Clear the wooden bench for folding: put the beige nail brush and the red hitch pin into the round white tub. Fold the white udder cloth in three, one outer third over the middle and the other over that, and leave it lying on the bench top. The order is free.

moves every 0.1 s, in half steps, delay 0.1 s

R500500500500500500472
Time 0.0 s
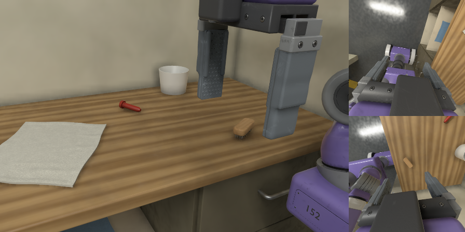C523 R542507436500600500453500588094e605466399 L518527318500600500453500588094e591476303

R503510500500498500500
R505526504500494500500
R508548504500490500500
R512566506500486500500
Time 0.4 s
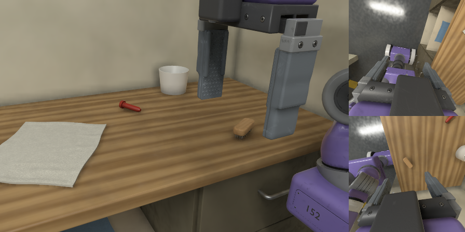C523 R543511437500600500450500587089e606466399 L518527318500600500453500588094e591476303

R515576509500484500500
R515580513500484500500
R517580512500484500500
R516578511500484500500e506502501
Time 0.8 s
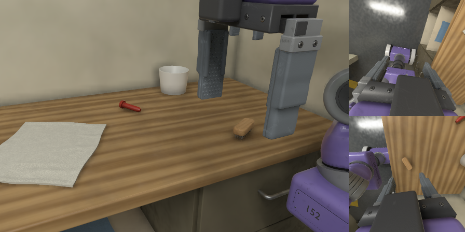C523 R546528439500600500440501580066e609466399 L518527318500600500453500588094e591476303

R515578509501484502500e501500502
R513580507501484502500
R513578507500482500500
R515576509500482500500
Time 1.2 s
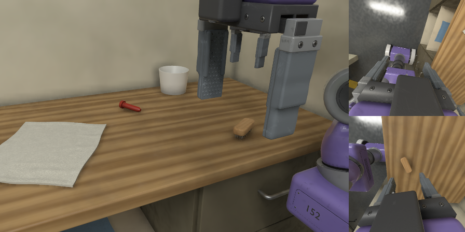C523 R549546441500600500431500572066e610467401 L518527318500600500453500588094e591476303

R515578509500484500500
R515580509500484500500
R515580509500484500500
R513578510503484500500
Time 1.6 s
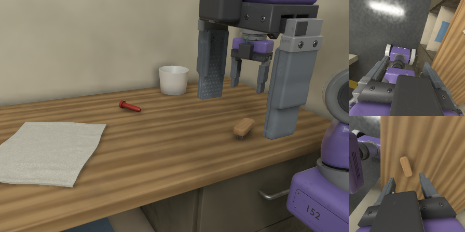C523 R552563443500600499422501563066e606467405 L518527318500600500453500588094e591476303

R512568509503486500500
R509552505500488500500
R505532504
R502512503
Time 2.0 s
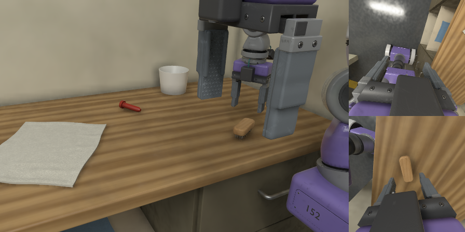C523 R555577445500600500416501555066e599467411 L518527318500600500453500588094e591476303

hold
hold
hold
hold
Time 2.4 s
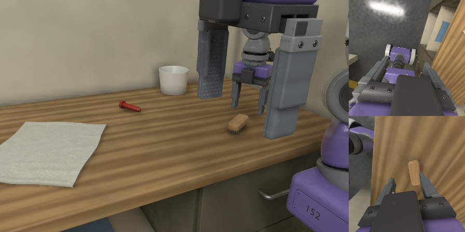C523 R555577445500600500416500555066e598467411 L518527318500600500453500588094e591476303

hold
R496500508
R493502521500498500500
R487504533
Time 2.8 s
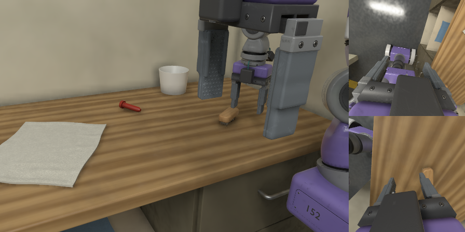C523 R554577446500600500416500555066e597467412 L518527318500600500453500588094e591476303

R483506541500498500500
R483514543
R486522541
R487530533
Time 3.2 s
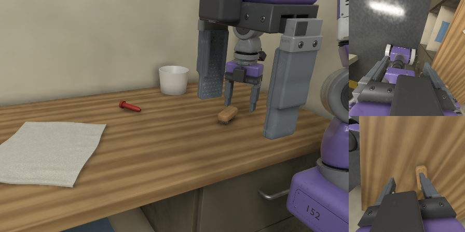C523 R551580455500600500416500554066e590468416 L518527318500600500453500588094e591476303

R492538522
R495546514501498502500
R499548508
R501538504
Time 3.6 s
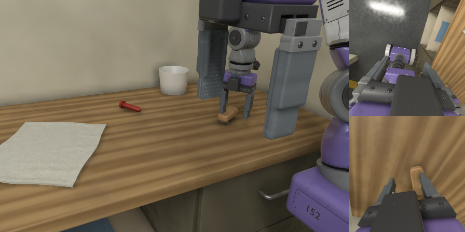C523 R549587459499600500415499553064e578471420 L518527317500600500453500588094e591476303

R502546503
R502546503
R496506508499500498500
hold
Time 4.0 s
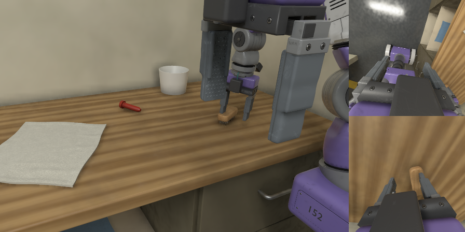C523 R549588459494600503415493553065e577471420 L518527316500600500453500588094e591476303

hold
hold
hold
R502504499
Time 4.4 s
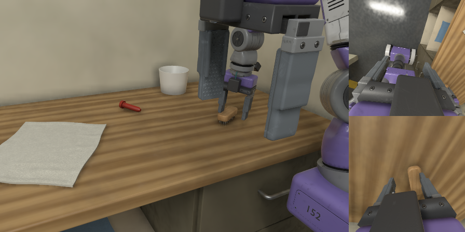C523 R548588460494600503415493553066e578471420 L518527317500600500453500588094e591476303

R502502499498500497503
R503500498498500497500
R502498496
R502490496495500494496
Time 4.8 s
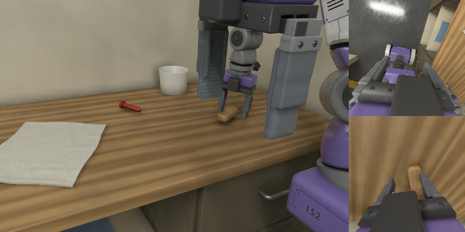C523 R548588460496600502415495552069e578471420 L518527318500600500453500588094e591476303

R503478498494502489500
R501476512495502491500
R497484525
R494494535
